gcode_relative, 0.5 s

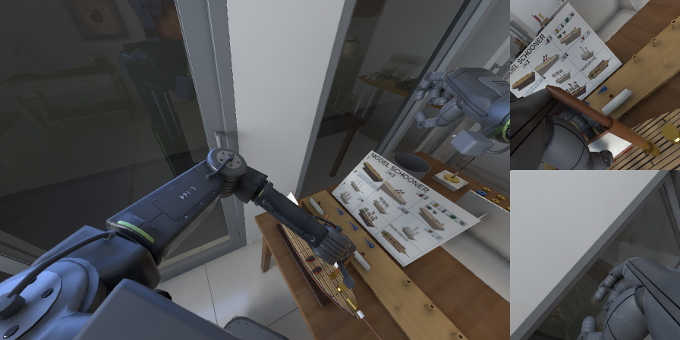R 523 -143 1380, 66 24 -71, 67 24 71, 11, tips 14 22 91, 15 56 91, 6 36 62, -8 33 56, -18 33 50. L 405 -145 948, -1 1 -100, -72 69 1, 20, tips 12 -23 104, 19 -56 105, 5 -55 105, -8 -35 50, -18 -33 46. Base. Camera 131 27 1516, 67 26 -69, 35 -94 0

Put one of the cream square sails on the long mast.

T1 G91 G1 X0.0 Y0.0 Z0.0 A0.0 B0.0 C0.0 S11.8
T2 G91 G1 X0.6 Y0.4 Z15.4 A0.0 B0.0 C0.0 S21.1
T2 M100 (ring) 0.1 0.5 5.4
T2 M100 (little) -0.2 0.2 1.1
